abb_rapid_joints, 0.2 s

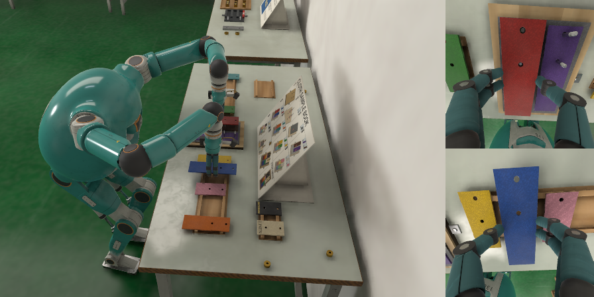R joints 126 69 -78 102 105 -93 144, 520 -173 902, 0 0 -100, 12 -99 0, 51, tips 0 -35 145, 12 34 146, -12 34 147. L joints 123 62 -69 107 -76 98 -8, 481 114 909, 0 1 -100, 13 -99 -1, 51, tips 0 34 145, 12 -34 147, -12 -34 147. Torso joints 331. Base. Camera 733 -1143 1813, -14 76 -64, 98 19 1
T_ROB_R: MoveAbsJ [126.0,69.2,-78.0,101.7,104.7,-92.7,144.0], vmax, fine, tool0;
T_ROB_R: g_MoveTo 51.3;
T_ROB_R: Set_thumb [0.0,-34.7,145.2];
T_ROB_R: Set_index [11.5,33.7,146.5];
T_ROB_R: Set_middle [-11.5,33.7,146.6];
T_ROB_L: MoveAbsJ [122.9,61.6,-68.8,106.9,-76.4,97.8,-8.2], vmax, fine, tool0;
T_ROB_L: g_MoveTo 51.1;
T_ROB_L: Set_thumb [0.0,34.4,145.3];
T_ROB_L: Set_index [11.5,-33.8,146.8];
T_ROB_L: Set_middle [-11.5,-33.8,146.8];
Set_torso [330.6];
Set_base [0.0,0.0,0.0];

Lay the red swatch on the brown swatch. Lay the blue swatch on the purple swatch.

T_ROB_R: g_MoveTo 36.4;
T_ROB_R: Set_thumb [0.0,-23.4,143.3];
T_ROB_R: Set_index [11.5,25.0,145.3];
T_ROB_R: Set_middle [-11.5,25.0,145.4];
T_ROB_L: MoveAbsJ [122.7,61.6,-68.9,107.0,-76.6,97.7,-8.2], vmax, fine, tool0;
T_ROB_L: g_MoveTo 36.3;
T_ROB_L: Set_thumb [0.0,23.6,143.2];
T_ROB_L: Set_index [11.5,-24.5,145.5];
T_ROB_L: Set_middle [-11.5,-24.5,145.5];
